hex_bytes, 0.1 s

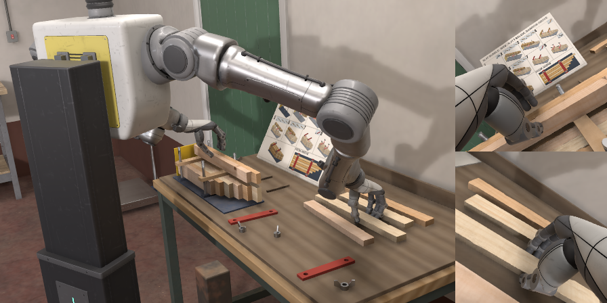R 341 686 1418, -5 99 9, 88 0 48, 31, tips 15 28 134, 25 74 135, 7 75 135, -11 74 131. L -82 568 1775, 36 93 8, -83 36 -43, 28, tips 15 -27 134, 23 -72 135, 7 -72 135, -11 -73 132. Base. Camera 716, -2 31 95, 100 8 0

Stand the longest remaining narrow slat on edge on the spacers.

8257EE7747EC8057FDD9A80280C7FD7FE7E88007F47F38008008008008347A777D7C88057F888E7F98298018027D88008017D98008017CB800800800800
